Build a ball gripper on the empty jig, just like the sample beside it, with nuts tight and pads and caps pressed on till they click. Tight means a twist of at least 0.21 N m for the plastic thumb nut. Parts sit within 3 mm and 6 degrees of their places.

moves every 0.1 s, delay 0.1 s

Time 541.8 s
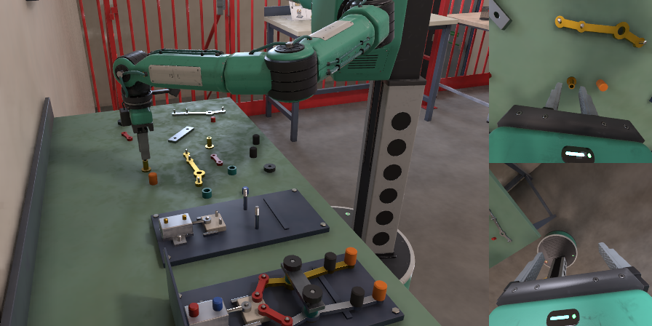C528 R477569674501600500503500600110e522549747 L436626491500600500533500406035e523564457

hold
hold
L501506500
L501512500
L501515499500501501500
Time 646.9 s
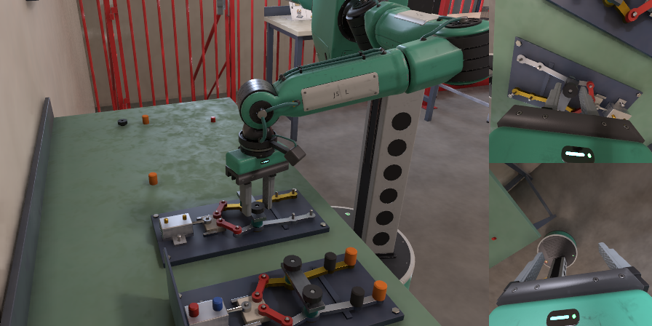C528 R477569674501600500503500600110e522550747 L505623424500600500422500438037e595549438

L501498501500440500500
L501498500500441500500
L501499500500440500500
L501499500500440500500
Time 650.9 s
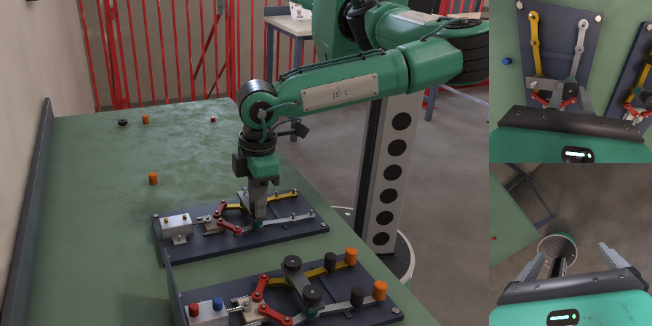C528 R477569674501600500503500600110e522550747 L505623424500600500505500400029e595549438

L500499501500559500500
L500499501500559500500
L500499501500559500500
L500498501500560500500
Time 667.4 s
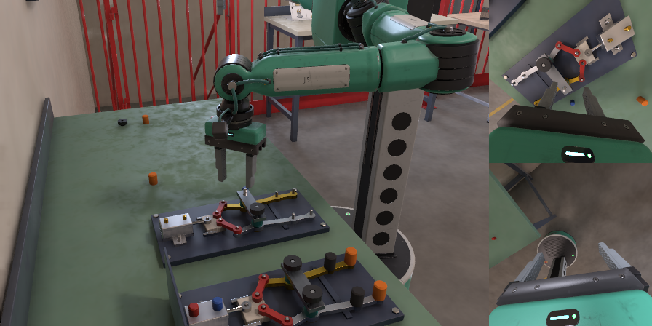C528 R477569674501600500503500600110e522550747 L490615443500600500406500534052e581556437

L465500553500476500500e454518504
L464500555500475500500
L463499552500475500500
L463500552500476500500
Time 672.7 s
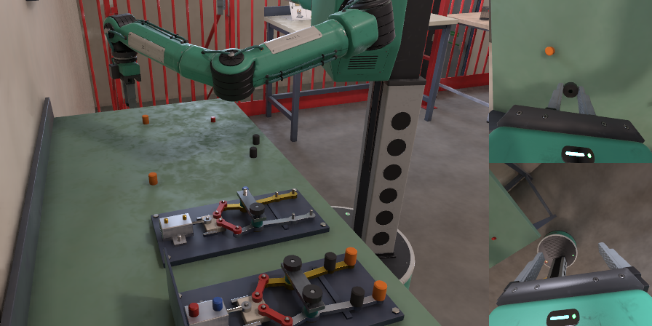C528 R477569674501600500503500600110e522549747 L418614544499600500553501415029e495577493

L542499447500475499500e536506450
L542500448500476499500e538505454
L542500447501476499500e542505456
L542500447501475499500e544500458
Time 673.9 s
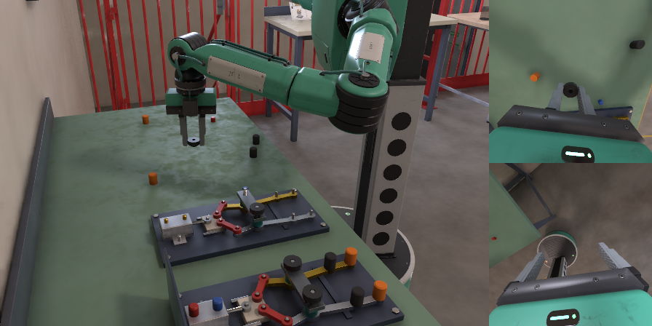C528 R477569674501600500503500600110e522550747 L471614478499600501600501508029e556573442

L540498449500476499500
L539498449500476500500
L537499451500477500500
L533500457499482500500
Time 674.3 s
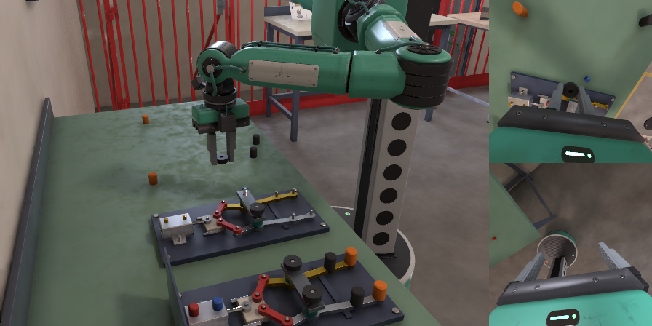C528 R477569674501600500503500600110e522550747 L488614455500600501590500544029e580558437

L525503467499487500500
L514509482500493500500
L505515494
L500510500
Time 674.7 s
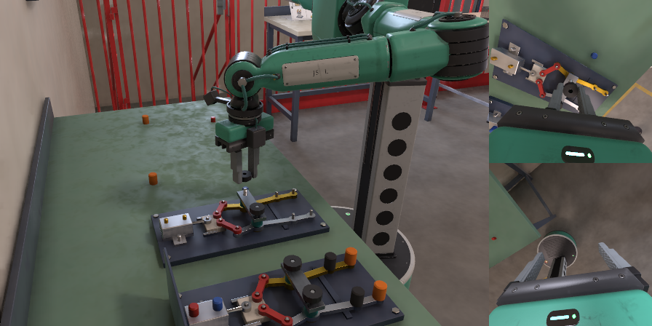C528 R477569674500600500503500600110e522550747 L499616441500600500579500562029e592547438

L500503501
hold
hold
hold
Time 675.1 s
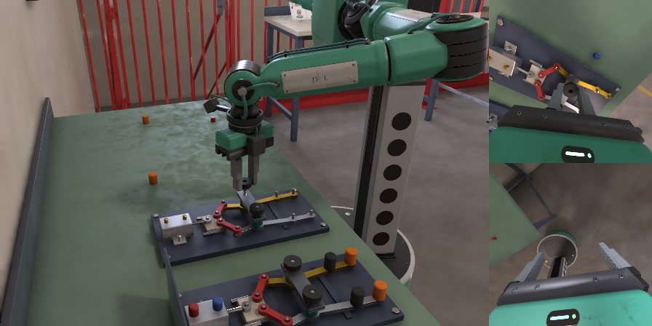C528 R477569674501600500503500600110e522550747 L499619440500600500579500562029e591547438

L501499501
L500499503
hold
hold
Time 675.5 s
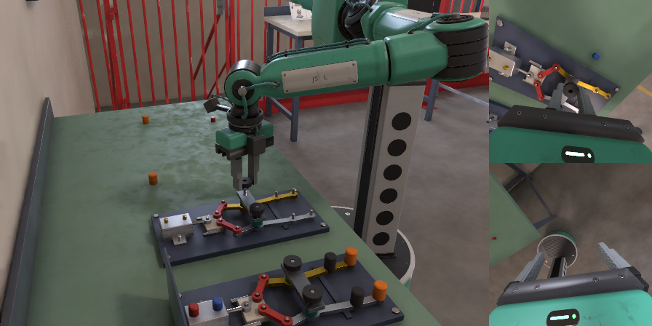C528 R477569674501600500503500600110e522550747 L499619441500600500579500562029e591548438

hold
L502499500
L502500500
L501501500
L501502500
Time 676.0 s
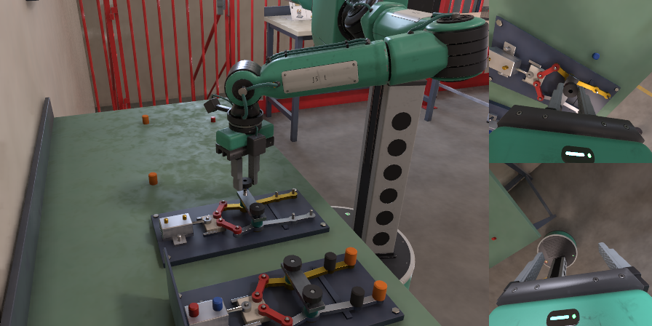C528 R477569674501600500503500600110e522550747 L499619441500600500579500562029e591547438

hold
L501500501
L500500501
L500501500
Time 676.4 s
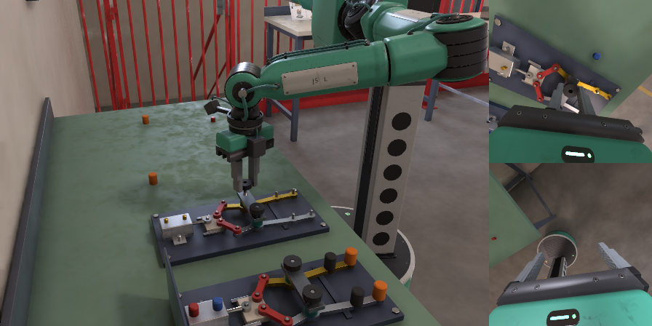C528 R477569674501600500503500600110e522550747 L499620441500600500579500562029e591548438

L502501500
hold
L502503500
L501503500
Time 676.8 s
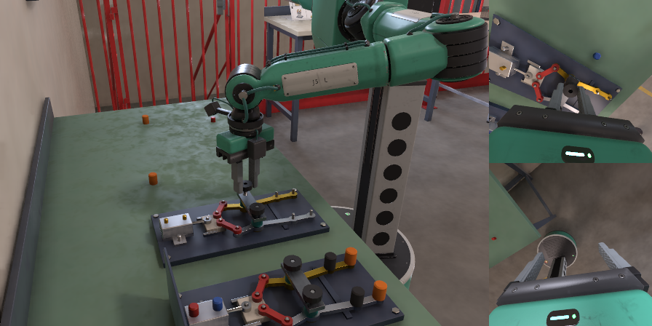C528 R477569674501600500503500600110e522550747 L499621441500600500579500562029e591548438

L500503501
L500503501
hold
hold
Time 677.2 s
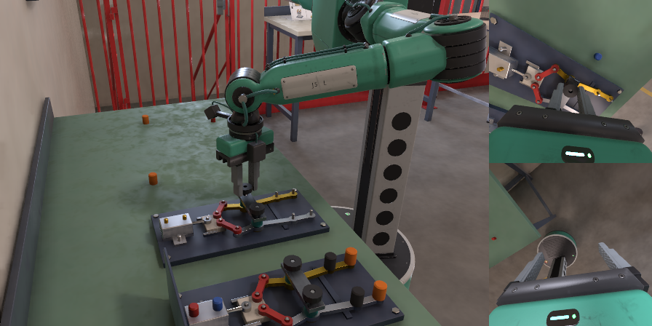C528 R477569674500600500503500600110e522550747 L499622441500600500579500562029e591548438

hold
L501500501500524500500
L501500501500548500500
L501500501500558500500
L501500501500559500500
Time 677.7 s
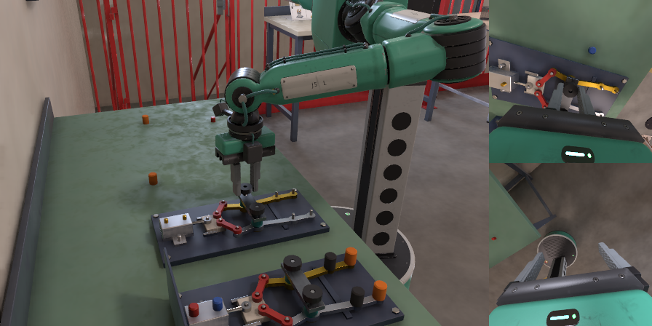C528 R477569674501600500503500600110e522550747 L499622441500600500595500532029e591548438

L501500501500558500500
L502500501500559500500
L502500501500558500500
L502500501500558500500
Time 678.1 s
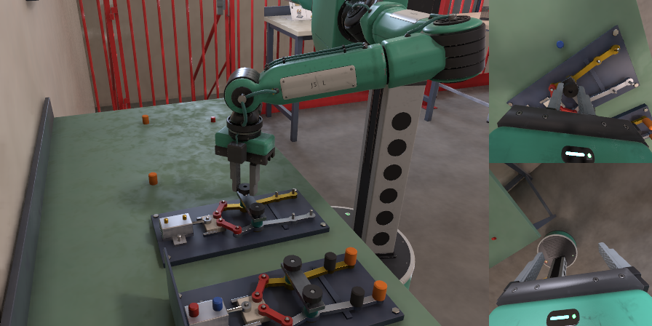C528 R477569674501600500503500600110e522550747 L499622441500600500585500447029e590548438

L502500501500559500500
L502500500500558500500e499505499
L502500500500558500500
L502500500500559500500
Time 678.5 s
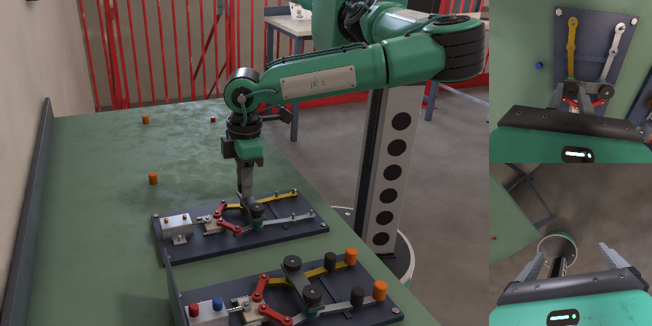C528 R477569674501600500503500600110e522550747 L499622441500600500514500401029e590548438

L502500499499559500500
L502500499499558500500
L502499499500559500500
L502499499499559500500
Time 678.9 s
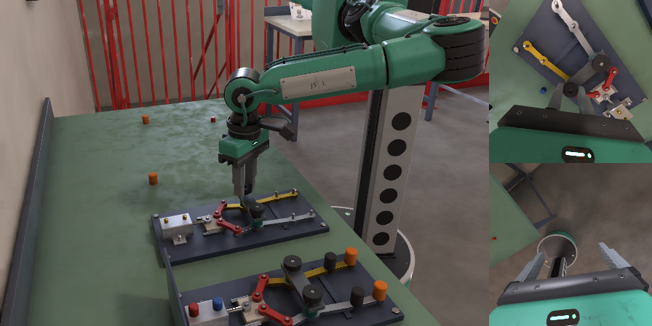C528 R477569674501600500503500600110e522550747 L499622441500600500425500434029e590549438

L502499499499558500500
L502499498499559500500
L501499498500559500500
L501499498500558500500
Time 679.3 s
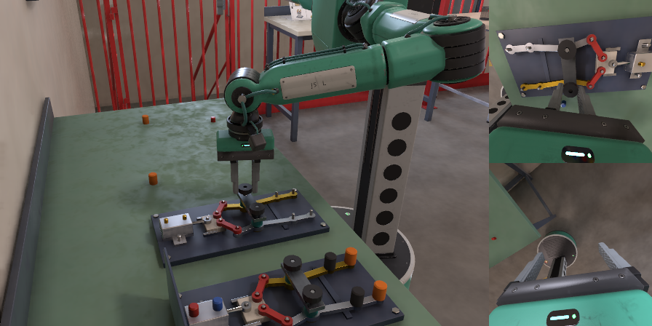C528 R477569674501600500503500600110e522550747 L499623441500600500400500504029e590548438

L501499498499558501500
L501499498499558501500
L501499499500559501500
L500499499500554500500
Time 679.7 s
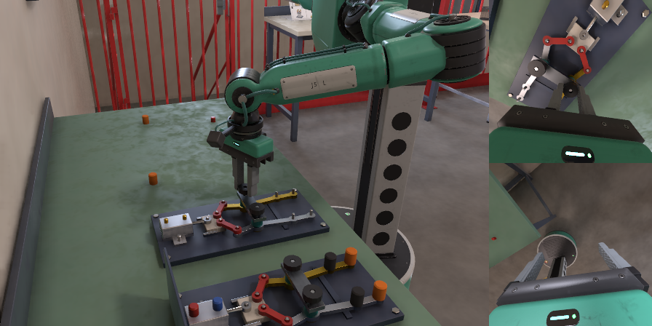C528 R477569674501600500503500600110e522550747 L499623441500600500439500579029e590548438

L500499499500533500500
L500499499500513501500
hold
hold
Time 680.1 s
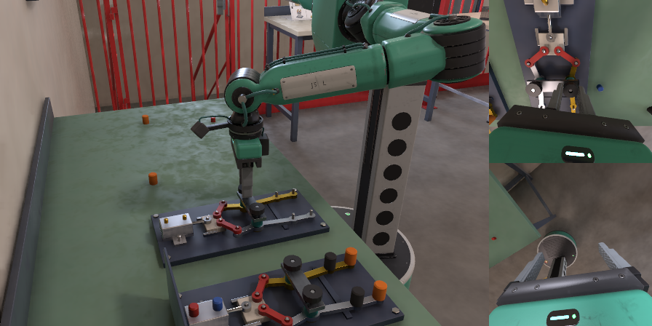C528 R477569674501600500503500600110e522550747 L499623441500600500487500599029e590548438

L500499499500499500514
L500499499500499500508
hold
hold
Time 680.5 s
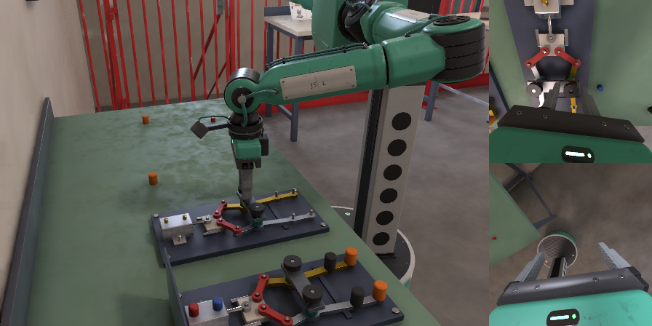C528 R477569674501600500503500600110e522550747 L499623440500600500486500599036e590548438

L501498501500496501500
L501498501500475501500
L502499501500453500500
L501499501500443500500e500505499
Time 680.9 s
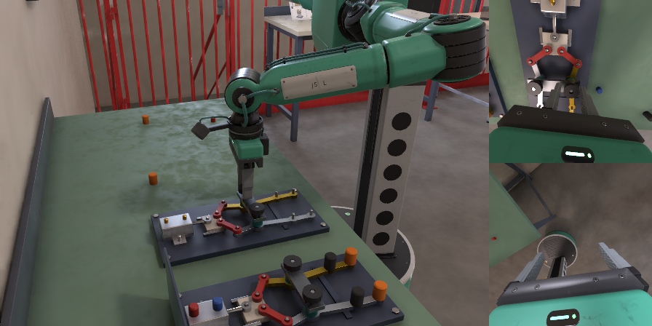C528 R477569674501600500503500600110e522550747 L499622440500600500471500596037e590548438

L501499501500441500500
L500499501500440500500
L501499500500440500500
L501499500500440500500
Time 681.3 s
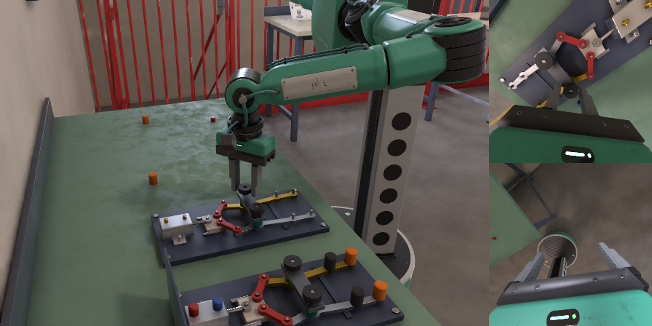C528 R477569674501600500503500600110e522550747 L499623441500600500404500529037e591548438

L501499501500441500500
L501499501500440500500
L501498501500441500500
L501498501500441500500
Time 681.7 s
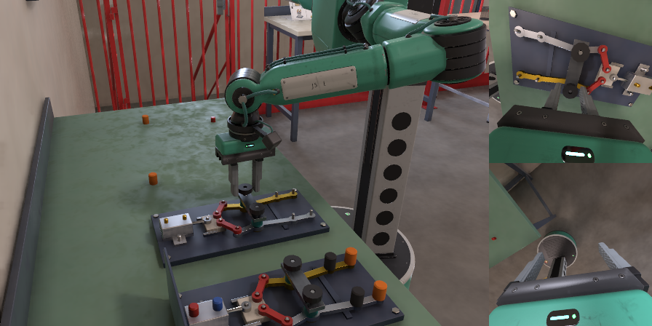C528 R477569674501600500503500600110e522550747 L499623441500600500412500453037e591548438

L501499501500441500500
L501499500500441500500
L501499500500440500500
L501499501500441500500
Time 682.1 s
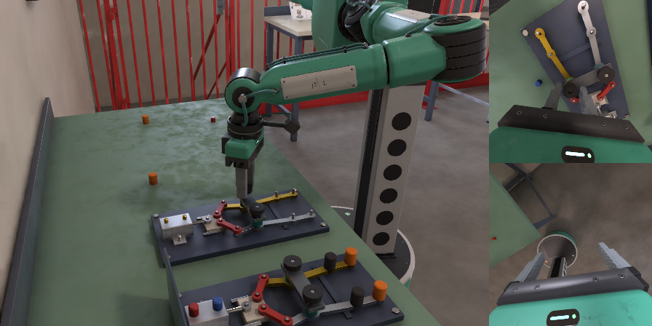C528 R477569674501600500503500600110e522550747 L499622441500600500481500402037e591548438

L501499501500441500500
L501499501500441500500
L501499500500441500500
L501499501500440501500
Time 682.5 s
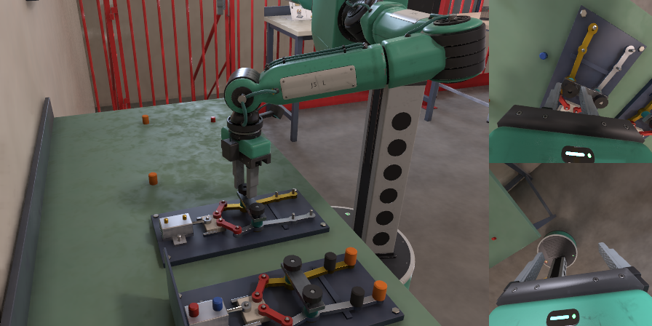C528 R477569674501600500503500600110e522550747 L499623441500600500564500423037e590548438

L501499501500440501500e500505499
L501499501500441500500
L500498500500440500500
L501500500500441500500
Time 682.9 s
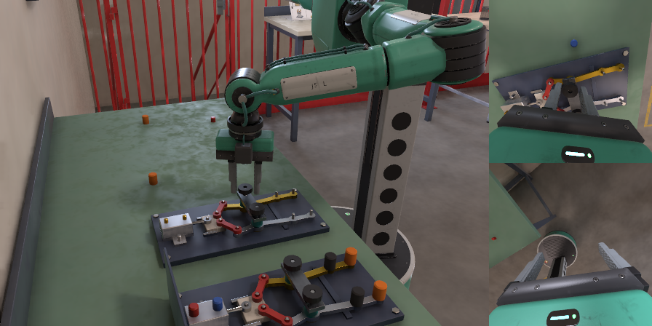C528 R477569674501600500503500600110e522550747 L499622441500600500599500514037e590549438

L501499501500441501500
L502498501500441501500
L502498501500444500500
L501499500500465500500
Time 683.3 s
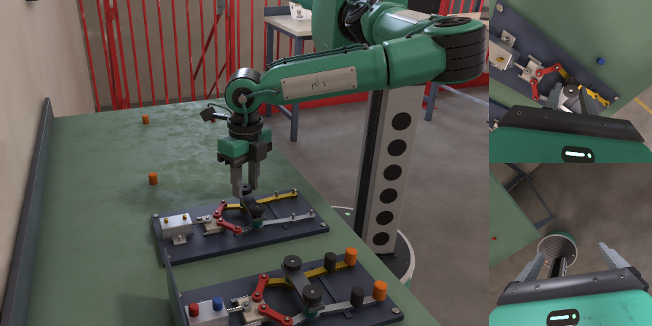C528 R477569674501600500503500600110e522550747 L499622441500600500552500585037e591548438

hold
hold
L501499501500500500500
hold
L501499501500500500464
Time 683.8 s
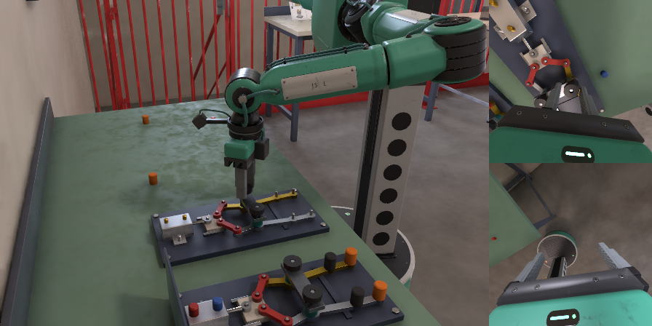C528 R477569674501600500503500600110e522550747 L499623440500600500534500594037e591548438

hold
hold
hold
L501499500500504500500
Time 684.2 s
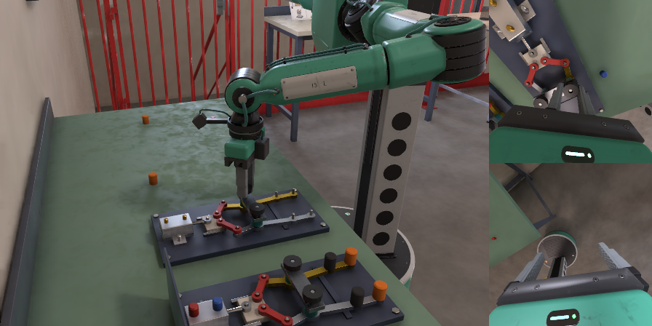C528 R477569674501600500503500600110e522550747 L499623441500600500534500594028e591548438

L501499500500525500500
L500498500500547500500
L500498500500558500500
L501498500500559500500
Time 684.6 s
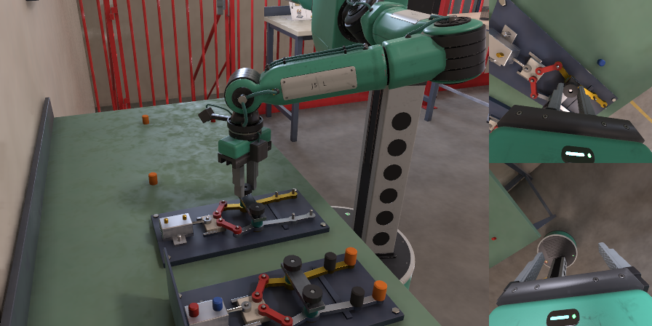C528 R477569674501600500503500600110e522550747 L499623441500600500580500560028e590548438

L501498500500559500500
L501498500500559500500
L501498500500560500500
L501498501500559500500
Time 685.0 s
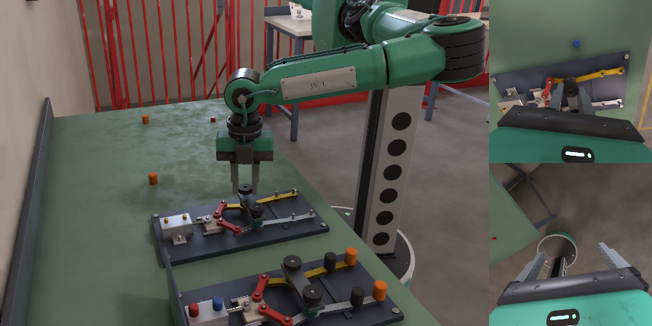C528 R477569674501600500503500600110e522550747 L499623441500600500599500486028e590548438

L502498501500559500500
L502498501500560500500
L502498501500561500500
L502498501500560500500
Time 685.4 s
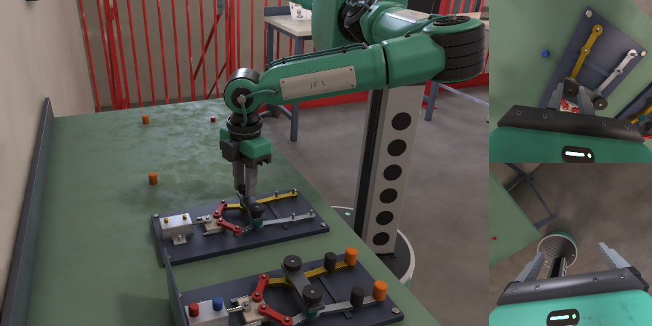C528 R477569674501600500503500600110e522550747 L499623441500600500551500414028e590548438

L502498500500559500500
L502498500500559500500
L502498500500560500500e500505499
L502498500500560500500
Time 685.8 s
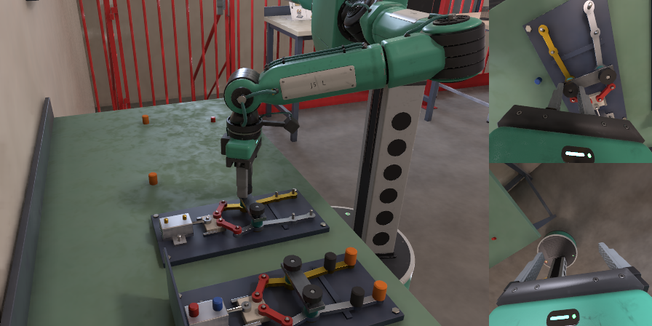C528 R477569674501600500503500600110e522550747 L499623441500600500455500411028e590548438

L502498500500559500500
L502498499500560500500
L502498499500558500500
L502498498499559500500
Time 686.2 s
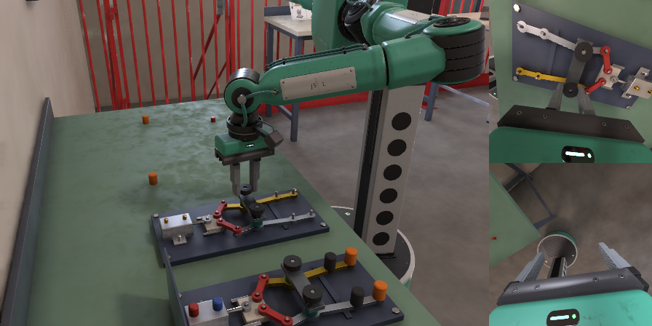C528 R477569674501600500503500600110e522550747 L499623441500600500405500468028e590549438

L501498498499560500500
L501498498500560500500
L501498499500559501500
L501498499500560501500
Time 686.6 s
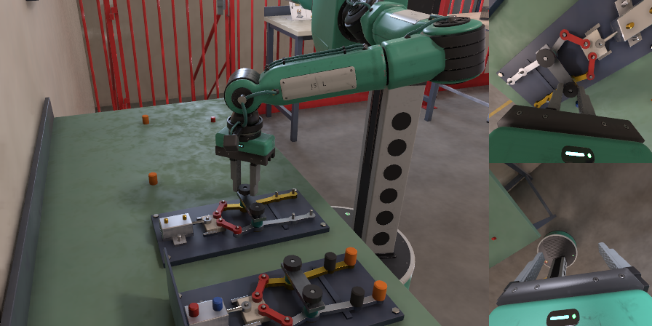C528 R477569674501600500503500600110e522550747 L499623441500600500415500553028e590549438

L501498499500560501500
L501498499500556501500
L501498499500535501500
L500498499500512501500
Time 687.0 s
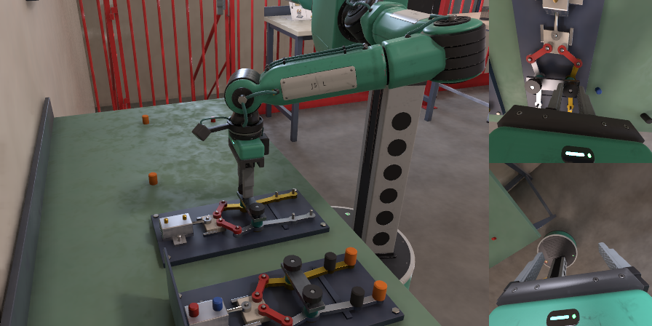C528 R477569674501600500503500600110e522550747 L499623441500600500485500599028e591548438

hold
hold
L500497500500500500515
L500497500500500500509
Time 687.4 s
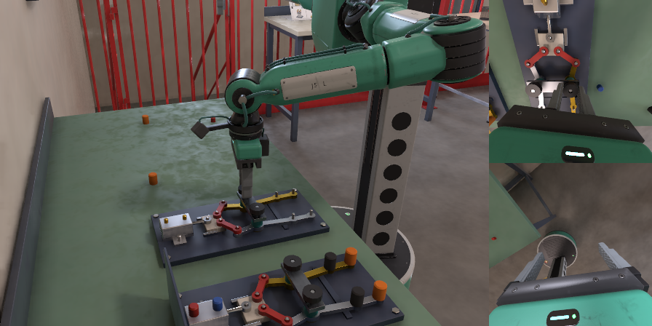C528 R477569674501600500503500600110e522550747 L499623441500600500487500599030e590548438

L501499500
hold
L501499501500495500500
L501499501500475500500
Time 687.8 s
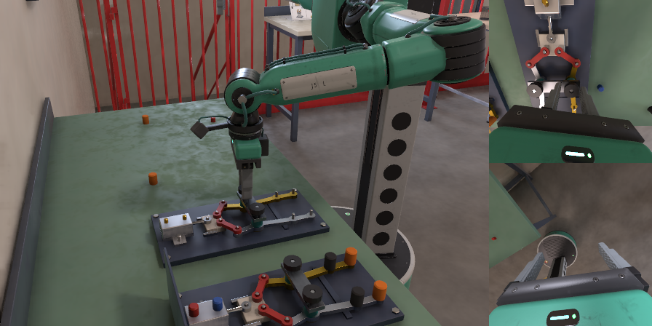C528 R477569674501600500503500600110e522550747 L499622440500600500484500599037e590548438

L501499501500453500500
L501499501500443500500
L501499501499441500500
L501499500499441500500
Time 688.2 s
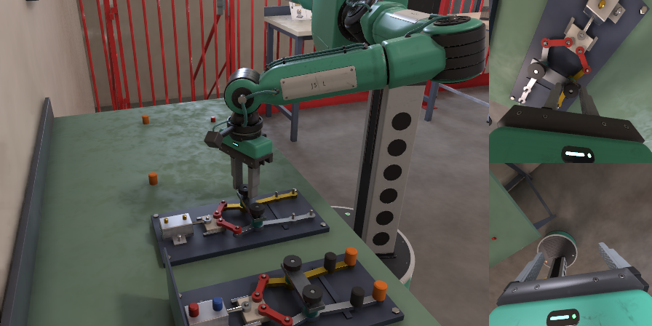C528 R477569674501600500503500600110e522550747 L499623441500600500426500568037e590548438

L501499500500440500500
L501499501500440501500
L500499501500441500500e500505499
L500498501500441500500
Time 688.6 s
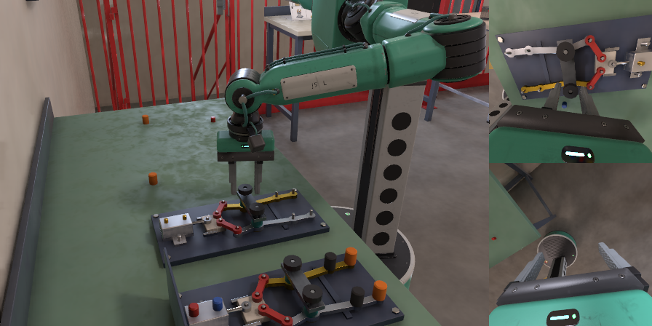C528 R477569674501600500503500600110e522550747 L499623441500600500403500474037e591548438

L501498501500440500500
L502500501500441500500
L501499501500440500500
L501499501500441500500
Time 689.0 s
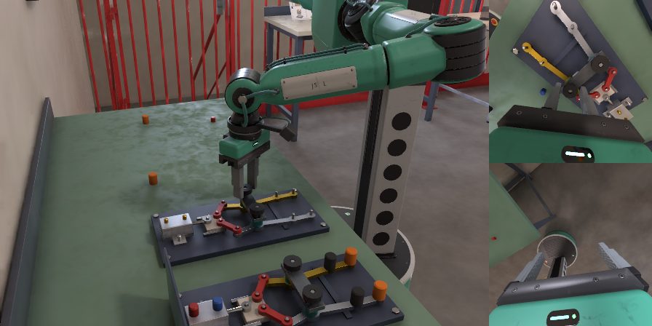C528 R477569674501600500503500600110e522550747 L499623441500600500450500414037e591548438

L501499500500441500500
L501499500500441500500
L501499500500440500500
L501499501500441500500
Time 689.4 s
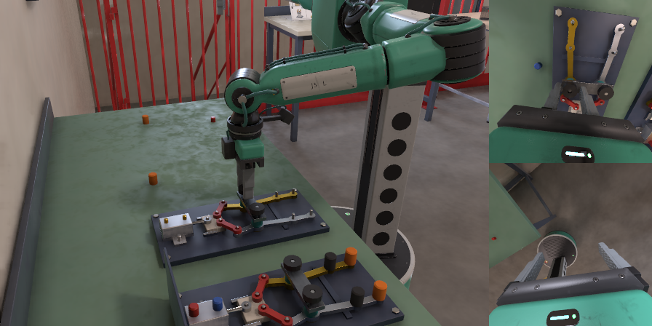C528 R477569674501600500503500600110e522550747 L499623441500600500546500411037e590548438

L501499501500441500500
L501499501500441500500
L501498501500441500500
L501498501500440501500
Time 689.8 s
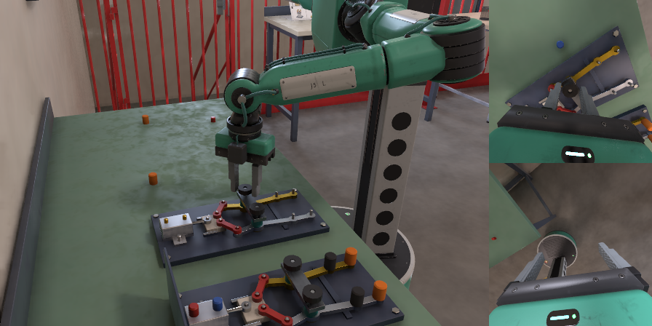C528 R477569674501600500503500600110e522550747 L499623441501600500595500468037e590548438

L501499501500440501500
L501499501500440500500e500505499
L501499500500440500500
L501499500500441500500
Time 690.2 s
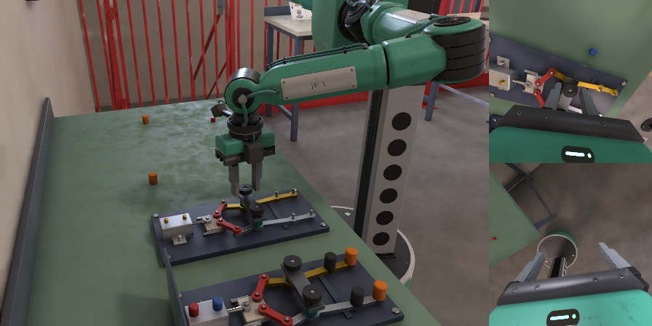C528 R477569674501600500503500600110e522550747 L499623441500600500577500564037e591549438

L502500500500446500500
L501499501500465500500
L501499501500487500500
hold
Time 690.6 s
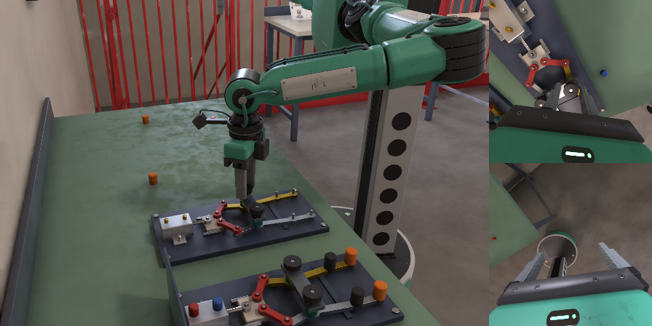C528 R477569674501600500503500600110e522550747 L499623441500600500535500594037e591549438

hold
L501499501500500500463
hold
hold
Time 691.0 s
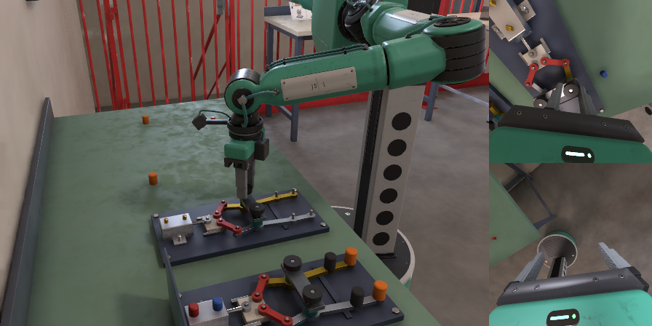C528 R477569674501600500503500600110e522550747 L499623441500600501534499594029e590549438

hold
L500498500499505501500
L500498500499525501500
L500498501500547500500
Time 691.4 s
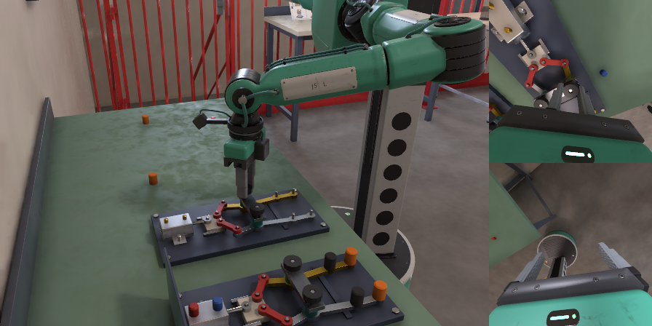C528 R477569674501600500503500600110e522550747 L499623441500600500541500591028e591549438

L500498501500558500500
L500498501500560501500
L501498501500559500500
L501498501500559500500
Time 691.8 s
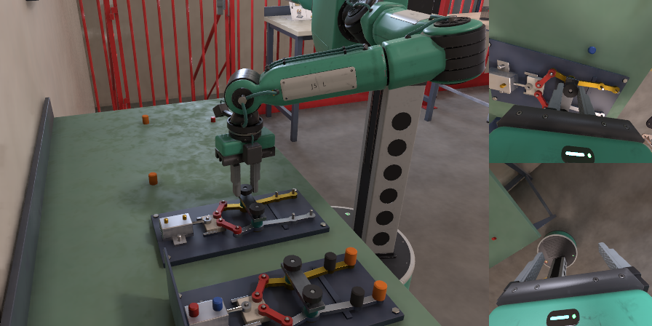C528 R477569674501600500503500600110e522550747 L499623441500600500598500520028e590548438

L501498501500560500500
L501498502500560500500
L501498501500560500500
L501498501500559500500
